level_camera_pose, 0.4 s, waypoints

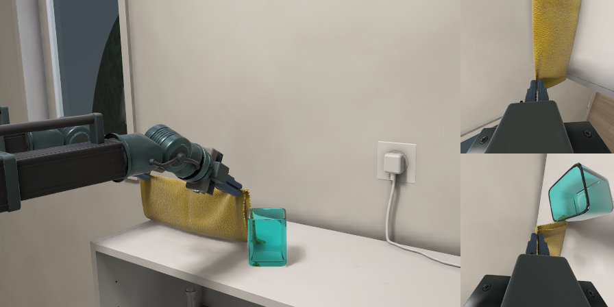R 1 280 1058, 47 50 72, -28 86 -42, 3. L -212 281 1230, 47 51 72, -28 86 -43, 3. Camera 1362, -1 19 98, 100 3 0
R500570515547550572472586458003 L447570557547551572472586457003

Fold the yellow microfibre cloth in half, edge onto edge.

R493583505540573555457569441002 L440584548540573555457568441002
